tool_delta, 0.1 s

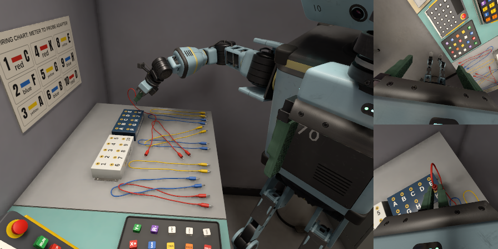R -201 470 961, -57 80 20, 33 -1 94, 11. L 151 170 147, -1 100 0, -63 -1 78, 110. Base. Camera 587, 4 53 85, 100 -7 0

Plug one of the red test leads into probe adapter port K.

R494501509502502498489 L500500500 B500500500
